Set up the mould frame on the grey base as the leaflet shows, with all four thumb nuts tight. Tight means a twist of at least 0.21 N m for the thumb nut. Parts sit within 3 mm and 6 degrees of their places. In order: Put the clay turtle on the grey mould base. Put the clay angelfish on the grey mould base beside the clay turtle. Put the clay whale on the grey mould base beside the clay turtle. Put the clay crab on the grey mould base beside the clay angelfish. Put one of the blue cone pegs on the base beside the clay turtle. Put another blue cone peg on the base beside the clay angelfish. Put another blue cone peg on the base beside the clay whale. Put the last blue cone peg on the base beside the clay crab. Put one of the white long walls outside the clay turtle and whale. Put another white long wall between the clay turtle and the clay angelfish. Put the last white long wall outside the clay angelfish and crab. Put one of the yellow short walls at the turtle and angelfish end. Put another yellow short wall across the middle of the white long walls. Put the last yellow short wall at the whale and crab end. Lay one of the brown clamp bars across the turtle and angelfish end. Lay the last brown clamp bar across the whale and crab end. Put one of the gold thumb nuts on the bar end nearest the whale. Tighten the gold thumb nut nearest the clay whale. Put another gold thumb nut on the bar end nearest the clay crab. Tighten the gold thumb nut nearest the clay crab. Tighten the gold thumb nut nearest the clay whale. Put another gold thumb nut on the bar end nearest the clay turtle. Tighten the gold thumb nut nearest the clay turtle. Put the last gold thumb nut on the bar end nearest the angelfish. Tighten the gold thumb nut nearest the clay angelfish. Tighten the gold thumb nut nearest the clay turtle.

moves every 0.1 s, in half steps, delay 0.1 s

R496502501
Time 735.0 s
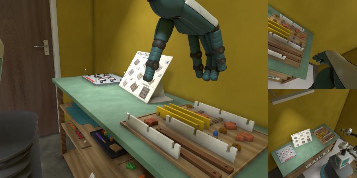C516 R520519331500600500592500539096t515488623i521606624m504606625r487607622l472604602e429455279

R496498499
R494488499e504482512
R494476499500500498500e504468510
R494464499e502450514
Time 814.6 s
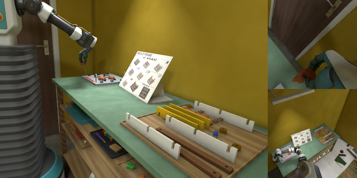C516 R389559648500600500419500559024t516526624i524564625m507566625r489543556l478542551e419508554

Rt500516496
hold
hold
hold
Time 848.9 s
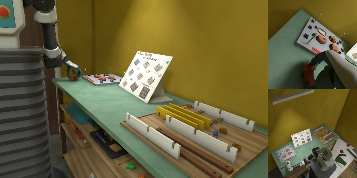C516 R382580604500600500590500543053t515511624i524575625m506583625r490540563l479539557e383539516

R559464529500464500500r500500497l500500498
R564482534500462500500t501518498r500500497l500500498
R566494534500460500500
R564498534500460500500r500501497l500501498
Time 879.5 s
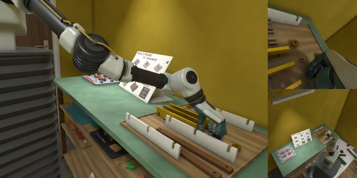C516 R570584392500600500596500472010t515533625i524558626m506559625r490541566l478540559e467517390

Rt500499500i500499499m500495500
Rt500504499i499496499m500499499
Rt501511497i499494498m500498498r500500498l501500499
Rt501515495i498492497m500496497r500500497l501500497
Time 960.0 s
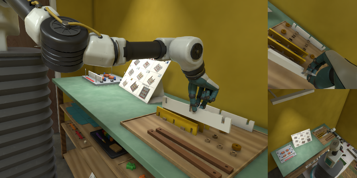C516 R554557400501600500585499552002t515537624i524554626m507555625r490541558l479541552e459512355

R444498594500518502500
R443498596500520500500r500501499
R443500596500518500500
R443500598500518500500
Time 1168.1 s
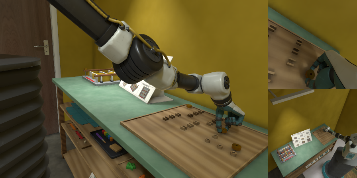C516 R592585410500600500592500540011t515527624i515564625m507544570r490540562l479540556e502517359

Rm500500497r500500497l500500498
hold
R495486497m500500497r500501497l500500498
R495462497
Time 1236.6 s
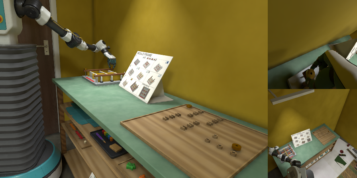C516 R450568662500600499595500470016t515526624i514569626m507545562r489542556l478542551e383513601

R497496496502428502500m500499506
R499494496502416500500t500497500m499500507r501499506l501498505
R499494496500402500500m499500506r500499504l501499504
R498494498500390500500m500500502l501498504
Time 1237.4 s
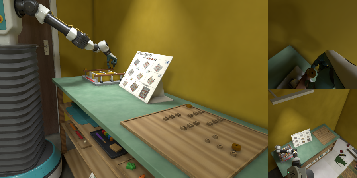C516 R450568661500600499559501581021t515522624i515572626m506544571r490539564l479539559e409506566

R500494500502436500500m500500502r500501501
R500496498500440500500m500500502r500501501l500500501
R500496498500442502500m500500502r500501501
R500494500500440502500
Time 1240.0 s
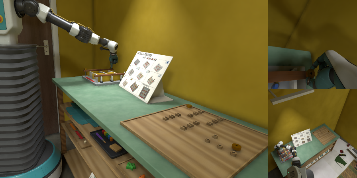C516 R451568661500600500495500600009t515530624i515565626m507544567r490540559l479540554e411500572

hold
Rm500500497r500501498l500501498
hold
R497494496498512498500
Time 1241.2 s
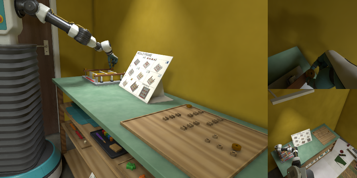C516 R451568661499600500565500576009t515530624i515566626m507545562r490543556l478542551e409507566

R497496496500608500500
R499496496500618500500
R497494496498604500500
R495494497498564498500
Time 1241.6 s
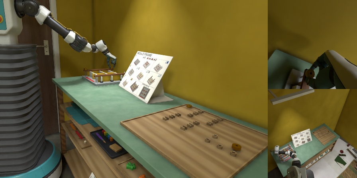C516 R451568661499600501598500521010t516530624i515565626m507545562r490543556l478542551e395518581

R495496497498524498500
hold
hold
R497494496500528500500
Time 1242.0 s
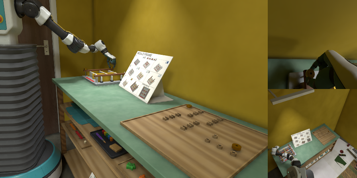C516 R451568661500600501600500502010t516530624i515565626m507545562r490543556l478542551e392518585

R497496496500556500500
R497496496498564500500
R497494496498556500500
R497494496500548500500
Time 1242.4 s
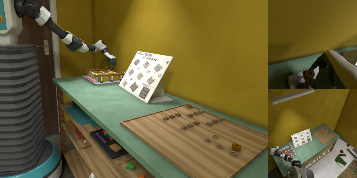C516 R451568662500600500595500469010t516530624i515565626m507545562r490543556l478542551e384513601

R497494494500530500500
hold
hold
Rt503534485i507464482
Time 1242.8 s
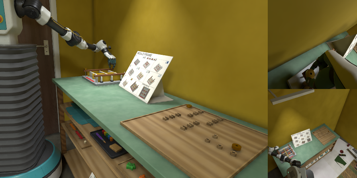C516 R451568662500600500588500453010t515529624i515565626m507545562r490543556l478542551e381508607

R495494495500496500500t501517495i503481494
R495494497500490500500t500499500i500501500
R495496497500478500500t500498500i500502500
R495496497502464500500t500496500i500504500
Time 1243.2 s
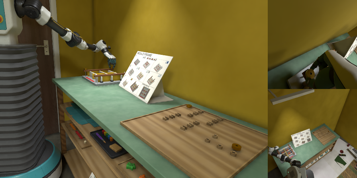C516 R450568662500600500593500462014t515527624i515568626m507545562r490543556l478542551e382511604

R495496497502446500500t500493500i500506500m500499503r500499502l500499501
R497494496500428500500i500505499m500499506r500499504l501497503
R498494498500416502500t500497500i500502499r501497505l501498505
R500494498500402502500m500500506r500499506l501499503
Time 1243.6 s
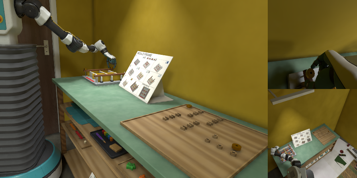C516 R450568662500600500600500503021t515521624i515573625m507544568r490541560l479539554e391518586

R498496498500392502500i500499500m499500506l500500502
R498496498502386500500r500501503l500500502
R496494499502390502500r500500502
R498492500502408502500t500501500m500500501r500500502l501500502
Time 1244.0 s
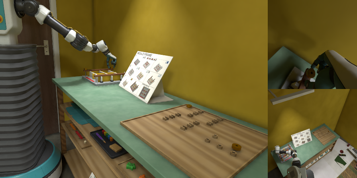C516 R450568661500600499564501577021t515522624i515572625m506544573r490540565l478539558e407509567

R500492500502426502500m500500501
R500494500502436500500r500500501l500500502
R500494500502438500500
R500496498500440500500l500500501
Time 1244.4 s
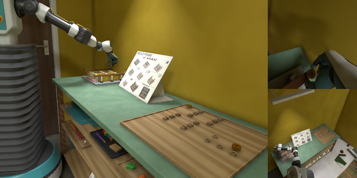C516 R450568662500600500524500597020t515522624i515572625m506543574r490540566l478539560e412501566

R500494498500440500500
R498496498500442500500
R496494501500456502500
R494496499
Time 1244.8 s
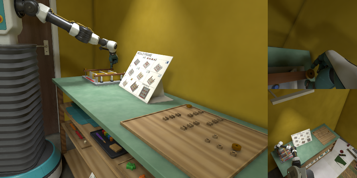C516 R450568662500600500493500600020t515522624i515572625m506543574r490540566l479539560e411500573

R495494497500494500500
hold
R497494496
Rt500505500i500496500
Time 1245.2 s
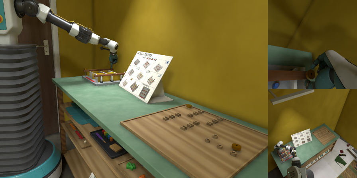C516 R450568662500600500490500599020t515522624i515572625m506543574r490540566l479539560e410500573

R498496498
R500496498i500496500
Rt500504500i500495500
Rt500499500
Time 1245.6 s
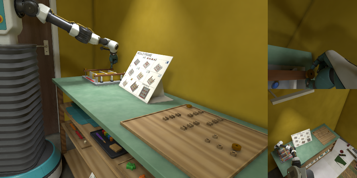C516 R451568662500600500490500599013t515527624i515568625m506543574r490540566l479539560e410500574

Ri500495500
Rt500510498i501491498l500500499
R495496497500498500500t502524492i504478492m500500497r500500497l500500498
Rt504536485i506467484l501500497
Rt504536484i506466483m500500497r500500497l501501497
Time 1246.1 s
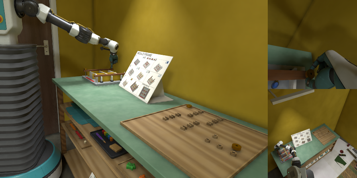C516 R451568662499600500489500599010t516529624i516564625m506544571r490540563l479539557e410500574

Rt504536484i506465483m500500497r500500497
Ri506466483m500500497r500500497l501501498
R497496496500518498500m500500497r500500497l500500498
R499496496500540498500m500500497r500500497l500500498
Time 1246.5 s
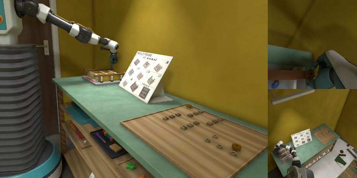C516 R451568662500600500493500600010t515529624i516564625m506544568r490540560l479540555e411500573

R497496496500554500500
R497496496500558500500m500500497r500501497l500501498
R498496498502560500500
R498496498502562500500
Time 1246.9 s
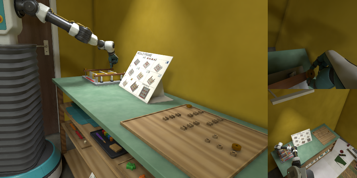C516 R450568662500600500530501595009t512530624i517564625m506544565r490541557l478541552e412501566

R497496496500564500500t509536484m500501498r499501499l500501499
R497494496500554500500
R497494496500532498500
hold
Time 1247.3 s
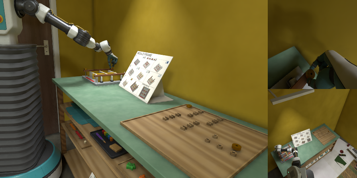C516 R450568662500600500561500579009t511530624i517564625m506545563r490542556l478542551e410506565

Rt511536484r500501499
hold
R499496496
R497496496500506500500t512536484i505466484
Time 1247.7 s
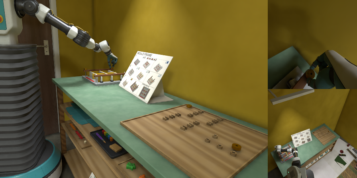C516 R451568662500600500562500579010t512530624i517564625m506545563r490543556l478542551e409506566

R497496496500514500500
R497496496500520500500
R498496498500522502500
hold
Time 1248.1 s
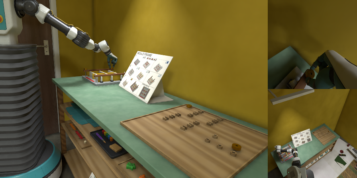C516 R451568662500600500570500571010t515530624i515565625m506545563r490543556l478542551e408509567

R496496499500508500500
hold
hold
R497496496500516500500
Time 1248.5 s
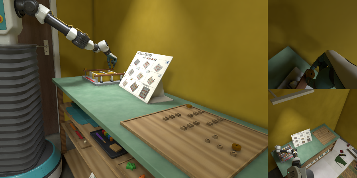C516 R451568662500600500572500569010t515530624i515565625m506545563r490543556l478542551e407509567

R497496496500532500500
R497496496500542500500
R498496498500540500500
R497496496498528500500
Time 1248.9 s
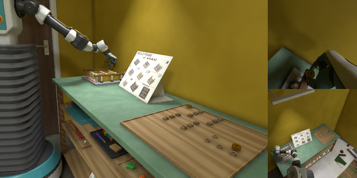C516 R451568662500600501588500548010t514530624i515565625m506545563r490543556l478542551e403514571

hold
R497496496
hold
hold
R497496496500512500500
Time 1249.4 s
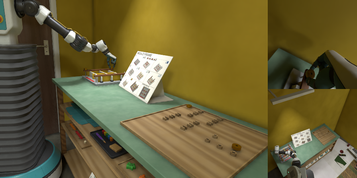C516 R451568662500600500589500546010t514530624i515565625m506545563r490543556l478542551e402515573

R497496496500526500500
R497496496500534500500
R497496496500532500500
R497496496500520500500t511536483i506467484
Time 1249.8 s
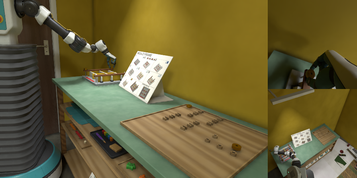C516 R451568662499600500596500530010t513530624i516565625m506545563r490543556l478542551e398517577

hold
hold
R497496496500498500500t510528489i503474489
R497496496500492500500t504510498i501491498
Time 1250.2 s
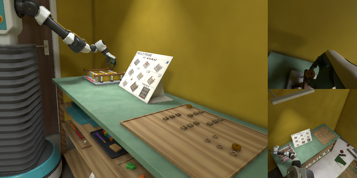C516 R450568662499600501596500527010t513530624i515565625m506545563r490543556l478542551e397517578

R499496494498480498500t500499500i501501500
R499496496500470500500t500497500i501503500
R499496496500468500500t500495500i501504500
R499494496500470500500t501492500i500506500m500499505r500500503l501498502
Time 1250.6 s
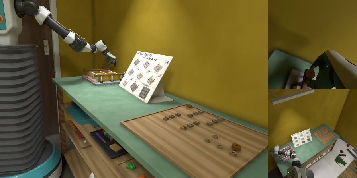C516 R450568662500600500590500543015t513527624i516569625m506545563r490543556l478542551e401515573

R498494498500482500500t502494500i500503500m500498507r500499503l500499503
R498496500500492500500t502498500i499500500m500498508r500498507l500498506
Rm500500506r500499503l500500504
R498496498m500501504r500500502
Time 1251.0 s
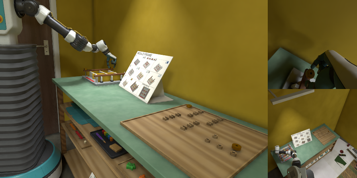C516 R451568662500600500586500551020t515522624i515572626m506542571r490541562l478540557e403514572

Rr500500502l501500502
hold
Rt500504500i500494500m500500501r500499504l501499502
R500496498
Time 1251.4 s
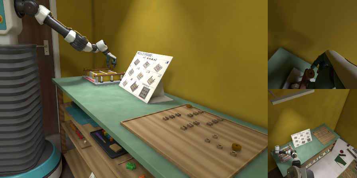C516 R450568661500600500586500551018t515523624i515570626m506543573r490541564l479539559e403514571

Rt500504500i500494500
Rt500504500i500499499
hold
Rt500499500i500498499
Rt501512497i502484496m500500499r500500499l500500499
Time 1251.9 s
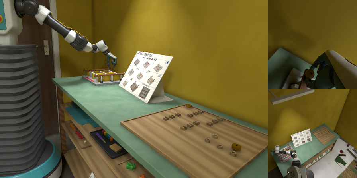C516 R451568661500600500586500551013t515527624i515567625m506543574r490540566l479539559e403514571

Rt503526491i505471490m500500497r500500497l500500498
Rt504535485i507463483l501500497
R496496501m500500497r500500497
Rt505534485m500500497r500500497l501501497
Rt508534485i504466483m500500497r500500497
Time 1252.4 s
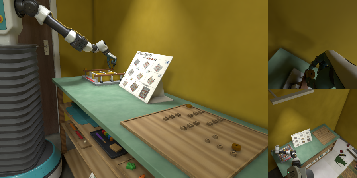C516 R450568663500600500586500551009t512529624i517563625m506543570r490540562l479539556e402514572

R501496492500508500500i505467484m500500497r500500497l500500498
R503496491500536500500m500500497r500501497l500500498
R501496492500564500500
R499496492498554498500t510535484m500500497r500501498l500501498
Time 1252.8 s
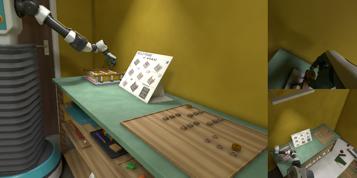C516 R450568663499600501592500538009t511529624i517563625m506544566r490540559l479540553e398517577

hold
R502496486498508498500t515534485m500501498r500501498
R502496486
Rt516534484m500501499r499501499l500501499
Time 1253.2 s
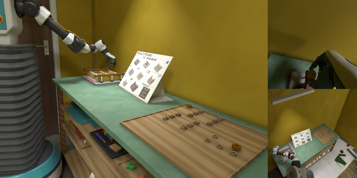C516 R450568663500600501597500522008t508530623i518563625m506544564r490541557l479541552e396518580

R502496488498506500500
R502496488498510500500t516534484r500502499
R500496490498514500500
R500496490498516498500
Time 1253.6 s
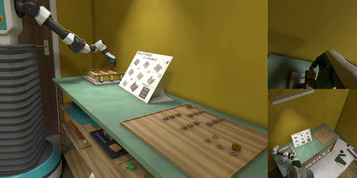C516 R450568663499600501598500520009t510530623i518563625m506545563r490543556l478542551e395518581

R500496488498514498500t515535484
Rt495518491i504470484
Rt493508497i505472485
R492494485498502500500t493508497
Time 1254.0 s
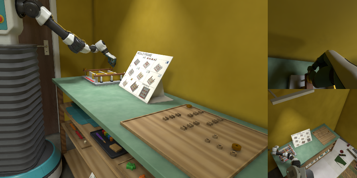C516 R451568663500600501599500513000t527555614i517554622m506545563r490543556l478542551e394518583

Rt493509497i505472485
Rt494510496i506471484
Rt494511494i506470483
hold
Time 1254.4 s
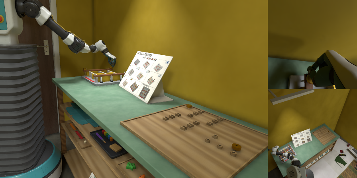C516 R451568663500600501599500513000t526555616i517553624m506545563r490543556l478542551e394518583

R494498487t494512493i507469482
Rt496511494
Rt494500500i504481490m500500502r500499502l500499501
Rt490479507i500504499m500500504r500498506l501498506
Rt489466508i499521501m500498508r500499506l501498505
Rt489467507i498523501m500499508r500498507l500499503
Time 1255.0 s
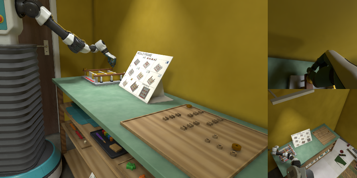C516 R451567663500600501599500513000t525547618i516559624m507544568r490542561l479540555e394518583

Rt488466506l500500502
Rt486468504i499506501m500500504r500499503
Rt487478500m500500502r500500502l500500502
Rt498497500l500500502
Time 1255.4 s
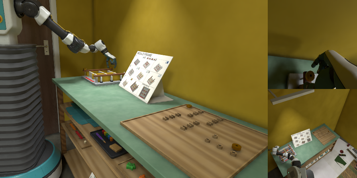C516 R451568661500600500599500512035t512510624i515576626m507543574r490540565l478539557e393518583

Rt502507500i500499500
Rt504510501
Rl501500501
hold
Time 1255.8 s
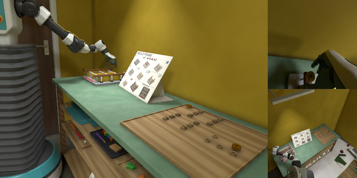C516 R451568662500600500599500512027t514517625i515576626m507543574r490540566l479539559e393518583

Rt501501500
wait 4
R500496500
hold
hold
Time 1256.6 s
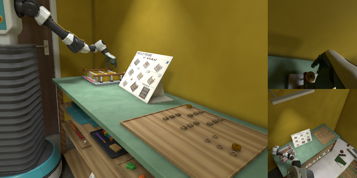C516 R451568662500600500599500512026t515518625i515576626m507543574r490540566l479539559e393518583

hold
R495496497500496500500t500504500i500495500
R491496495500490500500t500508499i501492499m500500499r500500499l500500499
R491496493500478500500t500503500i500497500m499500500r499500500l500499500
R491496495500468500500t500509498i501491498m500500499r500500499l500500499
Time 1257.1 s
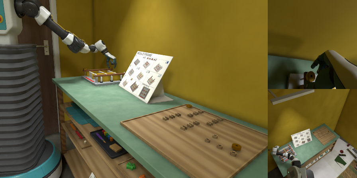C516 R450568662500600500598500519018t515524624i515570625m506543574r490540566l479539559e395518580

R493494495500460500500t500499500i500501500m500500501r500500501l500500501
R495496497500460500500
R498494498502474500500t500496501
hold
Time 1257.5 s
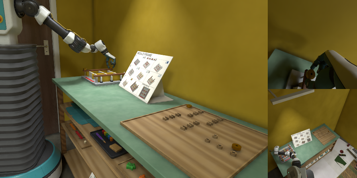C516 R449568661500600499591500541018t515524624i515570625m506543574r490540567l479539560e401516573

Rr500500499
R498496500500500500500
hold
hold
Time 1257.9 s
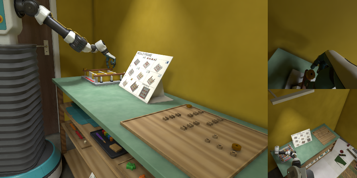C516 R449568661500600500590500543020t515522625i515571625m506543575r490540566l479539560e401515572

R497496496500498500500t500506500i500496501
R497496494
Rt500506500i500495500
Rt500505500i500493500
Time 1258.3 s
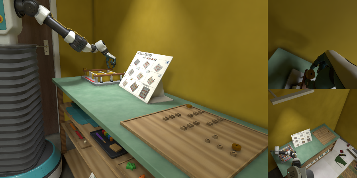C516 R449568661500600500590500544014t515527625i515568626m506543575r490540566l479539560e402515572

Rt500502499i500496499
Rt501515496i502483495m500500498r500500499l500500498
Rt503528489i505471488m500500497r500500497
R498496498t504537483i507463482m500500497l501500497
